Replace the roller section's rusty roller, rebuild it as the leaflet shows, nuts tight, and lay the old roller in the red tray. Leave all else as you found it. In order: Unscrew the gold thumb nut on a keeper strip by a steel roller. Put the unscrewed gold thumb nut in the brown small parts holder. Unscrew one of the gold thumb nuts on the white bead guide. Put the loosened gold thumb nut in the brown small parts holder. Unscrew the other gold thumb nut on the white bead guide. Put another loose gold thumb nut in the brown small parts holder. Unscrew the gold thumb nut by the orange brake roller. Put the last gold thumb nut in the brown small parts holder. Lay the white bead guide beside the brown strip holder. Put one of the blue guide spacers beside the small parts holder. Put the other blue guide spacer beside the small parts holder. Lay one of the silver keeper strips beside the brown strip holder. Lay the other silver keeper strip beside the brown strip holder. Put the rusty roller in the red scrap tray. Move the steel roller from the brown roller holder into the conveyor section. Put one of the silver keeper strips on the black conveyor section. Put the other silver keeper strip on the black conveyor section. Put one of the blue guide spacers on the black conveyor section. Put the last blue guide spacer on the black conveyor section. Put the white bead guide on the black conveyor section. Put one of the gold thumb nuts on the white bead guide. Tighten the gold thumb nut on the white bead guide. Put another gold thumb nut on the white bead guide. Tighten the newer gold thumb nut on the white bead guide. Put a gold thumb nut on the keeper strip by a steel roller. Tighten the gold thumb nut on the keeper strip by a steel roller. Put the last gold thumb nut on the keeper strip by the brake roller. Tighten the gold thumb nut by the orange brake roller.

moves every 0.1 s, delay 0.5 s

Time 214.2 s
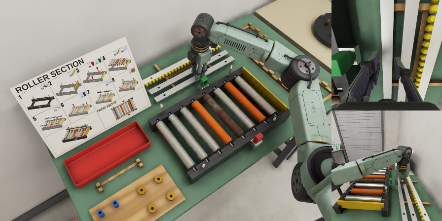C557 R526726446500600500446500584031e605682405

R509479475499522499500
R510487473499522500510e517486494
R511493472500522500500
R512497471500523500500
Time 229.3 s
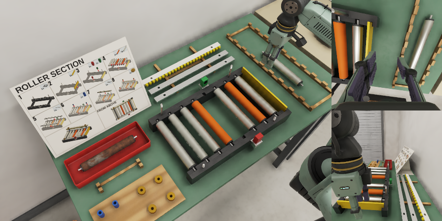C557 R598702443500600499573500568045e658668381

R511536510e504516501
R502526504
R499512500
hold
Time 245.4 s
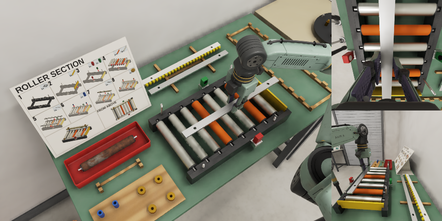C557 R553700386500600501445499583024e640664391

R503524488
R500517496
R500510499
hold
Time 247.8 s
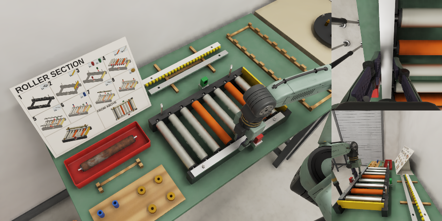C557 R560723363500600500444500583024e645669390

R500498500
R500489500
R500479501e501490496
R498468504500503500500
R496462510500508500500
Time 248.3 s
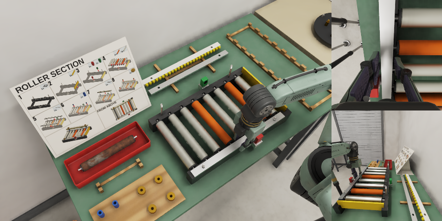C557 R560723363500600500444500583032e645669390

R491467520500517500500e496478492
R486474530500526500500
R483481536500532500500e487486501
R482486539500536500500e485491505
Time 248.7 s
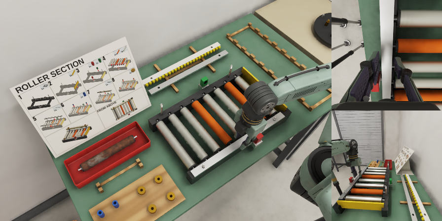C557 R560718364500600500444500583032e646667389

R483492539500538500500e484498508
R484496538501539500500e484499507
R483499539501540500500e483503510
R484501538501539500500e483502509
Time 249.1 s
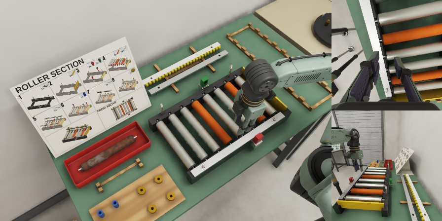C557 R556703372500600500466500594032e644658386

R484502538501540500500
R484501538501539501500e482502508
R483501538501539501500
R483502538501540500500
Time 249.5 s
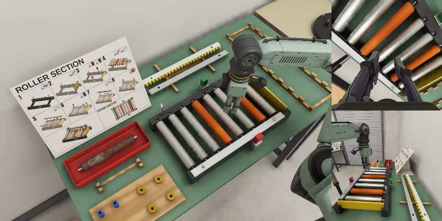C557 R548699389501600499523501597032e636656389

R485501537502539500500e478503508
R485501537502540500500
R485502537501539500500
R484502537501540500500
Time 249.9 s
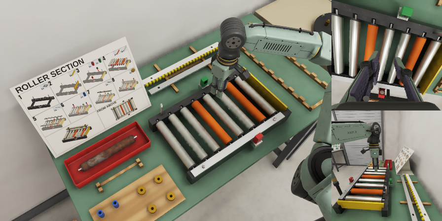C557 R541699405500600499573500568032e628657393

R484505537501539500500
R484509539501539500500
R485517538501536500500
R485523537501532500500e473511505
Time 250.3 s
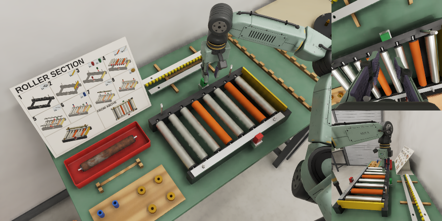C557 R534699422500600500599500515032e619657396

R486529535502528500500
R487533531502524501500
R490538522501518501500
R494540514501511500500e492518505
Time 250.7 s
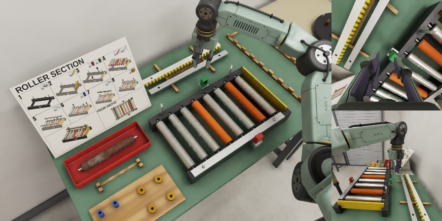C557 R527701438501600499590499457032e606658398

R497535507
R498524502501501500500
R499512500
hold
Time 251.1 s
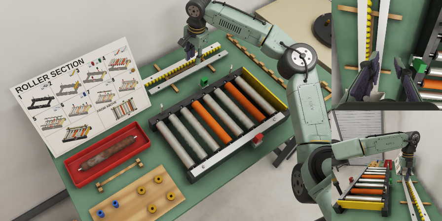C557 R521712453500600499564499423032e594665401

hold
hold
R500503500
R500506500
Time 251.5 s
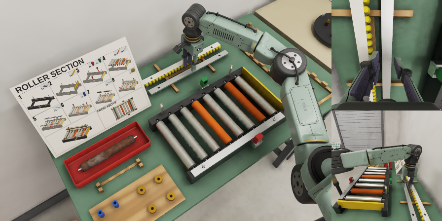C557 R519727457501600500556500417032e592671403

R500508499
R500509499
R500509500
R500509500
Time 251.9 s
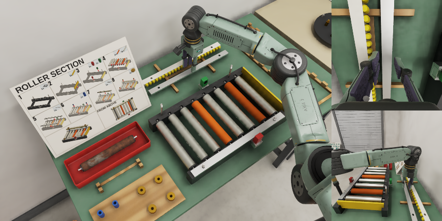C557 R519728457500600500556500417032e592672403

R500508499
R500505499
R500502500
hold
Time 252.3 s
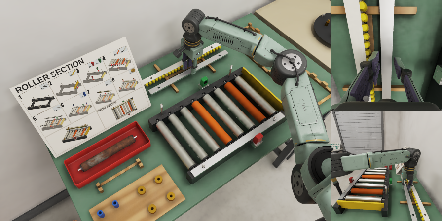C557 R520731456500600500556500417032e593673403

hold
hold
R500500500500500500480
hold
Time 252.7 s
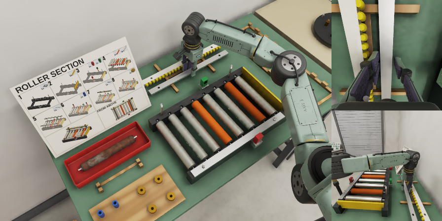C557 R520734456500600500556500417032e593675404

hold
hold
hold
hold
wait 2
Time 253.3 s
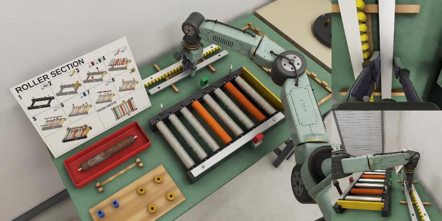C557 R520734456500600500556500417025e593675404

hold
hold
R500491500
R500481500e498489497
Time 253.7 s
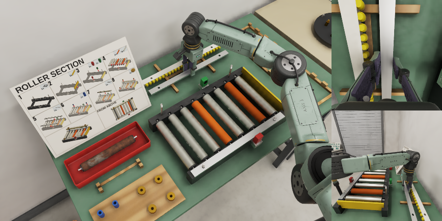C557 R520734456500600500556500417025e593675404

R501470499
R503463497
R507463492
R510467486e514479494
R512468482
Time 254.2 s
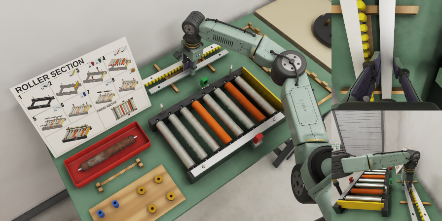C557 R520732456500600500556500417024e593675404

R513470480
R512472477
R510475474
R506480469e517494496
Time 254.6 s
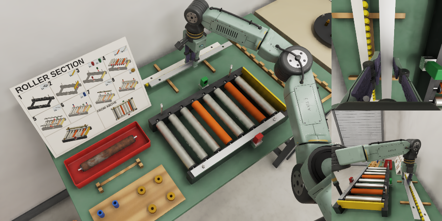C557 R522717454500600501556500417024e594668402

R501485466
R497492465
R493496463e506500499
R492497463e504507502
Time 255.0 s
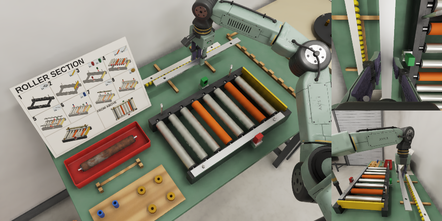C557 R527705444500600501556501417024e603659399

R493499466
R495505476
R497509488
R498508496
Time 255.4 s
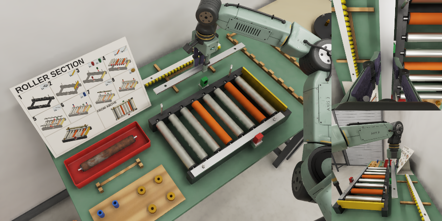C557 R527699429500600501556501417024e609656397

hold
hold
hold
R500501500
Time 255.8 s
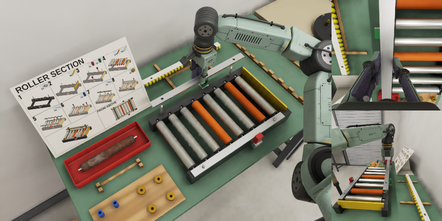C557 R524700417501600501556500417024e611657397

R500503500
R499505500
R499507500
R500507500
R500507500
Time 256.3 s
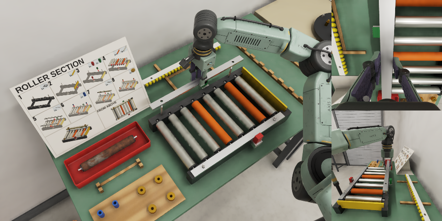C557 R524702416500600500556500417024e611658398

R500507500
R500506500
R500505500
R500503499
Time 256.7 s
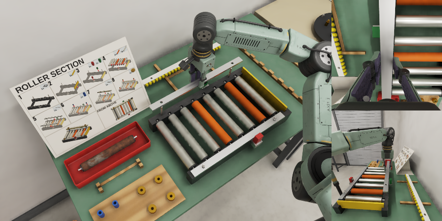C557 R524704416500600500556500417024e611660398

hold
hold
hold
R500502500
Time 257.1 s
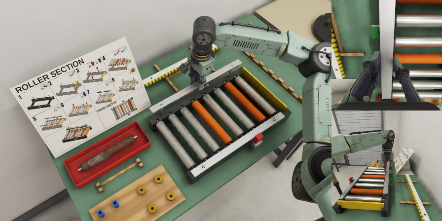C557 R524708416500600500556500417024e611661399

R500506500
R500509500
R500510500e502502501
R501512500
R500512500
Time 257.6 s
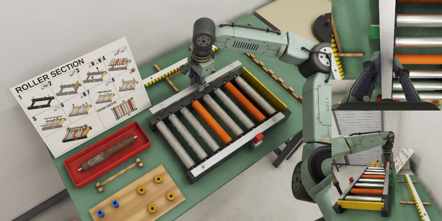C557 R524709416500600500556500417024e611662399

R500512500
R500512500
R500512500
R500511500
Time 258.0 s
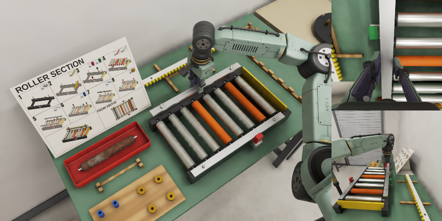C557 R524712416500600500556500417024e612663400

R500509500
R500505500
R500502500
hold
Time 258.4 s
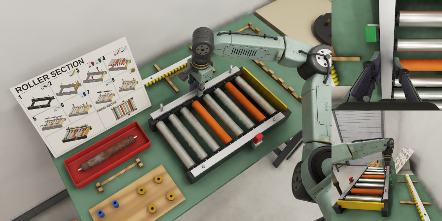C557 R524718416500600500556500417024e612666401

hold
R500500500500500500515
R500500500500500500507
hold
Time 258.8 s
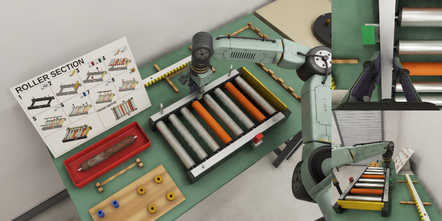C557 R524722416500600500556500417024e612668401

hold
R500498500
R500488500e500491497
R500475499
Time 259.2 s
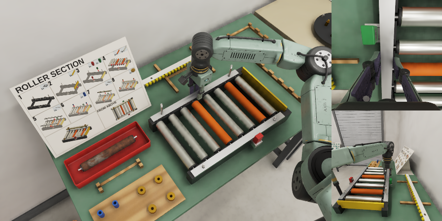C557 R524723416500600500556500417027e613668402

R498464496500499500500
R495460490500497500500
R488469476500494500500e488483494
R480481463500490500500
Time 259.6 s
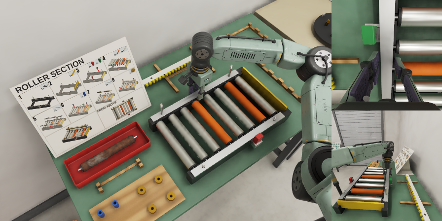C557 R524722416500600500556500417032e612668402

R476490456500488500500
R475493455500488500500e477493498
R478495457499488500500
R477494455499488500500
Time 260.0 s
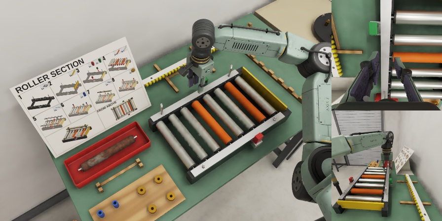C557 R522706413500600500558500419032e611662399

R476494455500488500500e471493495
R476496457500488500500
R474498457499488500500e463509499
R472499459499488500500
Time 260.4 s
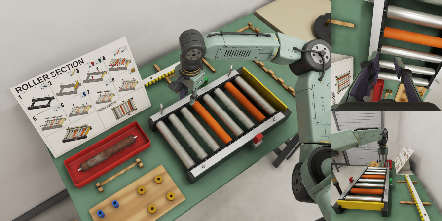C557 R512702394500600501572500430032e602657398

R471502459500488500500
R470503460500488500500
R469504461500488501500
R468505463500488501500
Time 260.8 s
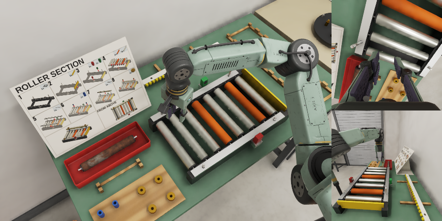C557 R502700374500600501583500445032e590654396

R468506461499488500500
R468506461499489500500e462503478
R468506461500489501500
R468505460500488501500
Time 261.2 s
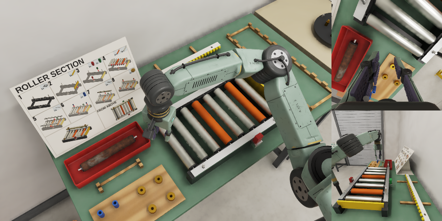C557 R488700356501600501592499461032e571657392

R468506461500488501500
R467507462500488501500e466505468
R469509463500488501500
R471515465500489501500
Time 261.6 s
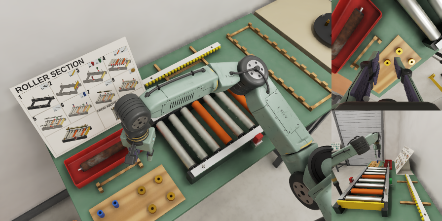C557 R474703339501600500598499478032e553659384

R479529476500492501500
R488540487500496501500e490518495
R496536495
R499525499
